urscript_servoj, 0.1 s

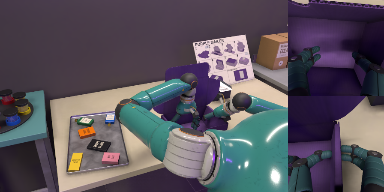R joints 66 47 -40 124 28 -88 154, 554 -101 35, 65 15 -74, 13 -99 -9, 18, tips 0 -17 129, 12 17 129, -12 18 130. L joints 98 42 -61 96 -101 98 170, 507 52 39, 0 0 -100, -12 99 0, 82, tips 0 50 145, 12 -49 146, -12 -49 147. Torso joints 381. Base. Camera -347 452 713, 85 -21 -48, -25 -97 -1
servoj([1.1499, 0.8141, -0.7058, 2.1556, 0.4937, -1.5290, 2.6828]) # right
rq_move(219) # right
set_thumb([0.000, -0.017, 0.129]) # right
set_index([0.012, 0.017, 0.129]) # right
set_middle([-0.012, 0.018, 0.130]) # right
servoj([1.7036, 0.7294, -1.0601, 1.6771, -1.7576, 1.7048, 2.9649]) # left
rq_move(89) # left
set_thumb([0.000, 0.050, 0.145]) # left
set_index([0.012, -0.049, 0.146]) # left
set_middle([-0.012, -0.049, 0.147]) # left
set_torso([0.381])
set_base([0.000, 0.000, 0.0000])

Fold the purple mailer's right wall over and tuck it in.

servoj([1.1121, 0.8105, -0.6662, 2.1600, 0.5009, -1.4935, 2.6777]) # right
rq_move(251) # right
set_thumb([0.000, -0.007, 0.123]) # right
set_index([0.012, 0.010, 0.126]) # right
set_middle([-0.012, 0.008, 0.126]) # right
set_index([0.012, -0.048, 0.146]) # left
